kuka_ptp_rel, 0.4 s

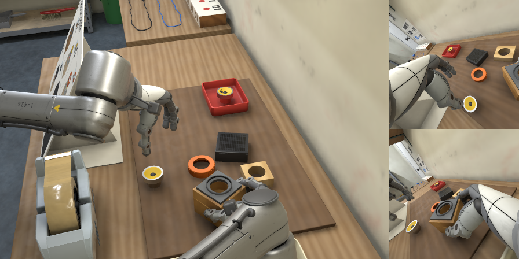R joints 27 2 -28 56 85 -44 -13, 574 108 49, -36 79 -50, 91 41 0, 66, tips 12 10 134, 25 91 136, 7 92 135, -11 92 131. L joints 3 23 -37 108 -19 -92 83, 497 265 115, 2 3 -100, -72 -69 -3, 73, tips 11 -6 134, 25 -95 136, 7 -95 135, -11 -44 71. Torso joints 942. Base. Camera 341 -431 668, 25 75 -61, 93 -35 -5

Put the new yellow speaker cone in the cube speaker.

R: PTP_REL {A1 0.08, A2 -0.05, A3 0.07, A4 -0.24, A5 0.13, A6 -0.03, A7 -0.21}
R: GRIP(50.7)
L: PTP_REL {A1 -2.99, A2 -1.21, A3 -3.32, A4 -3.70, A5 -3.70, A6 5.08, A7 3.36}
L: GRIP(72.5)
